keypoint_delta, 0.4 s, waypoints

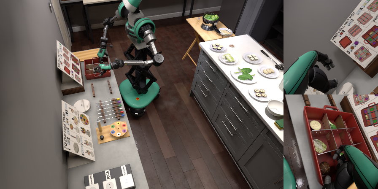R -392 1376 1749, 15 97 21, -55 26 -79, 33, tips 16 14 108, 16 79 108, 6 44 64, -10 42 57, -22 42 52. L -379 1202 1337, -60 74 -29, 78 63 -1, 31, tips 15 -24 124, 23 -70 125, 6 -70 125, -10 -40 66, -22 -38 59. Base. Camera 1435, 0 74 67, 100 0 0

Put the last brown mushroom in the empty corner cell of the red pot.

R491429505498502496503500503t500501500i500499500m500499508r500498505l500499504 L500500500497496501504502501t500500500i500500500m500501500r500500500l500500500 B500500500
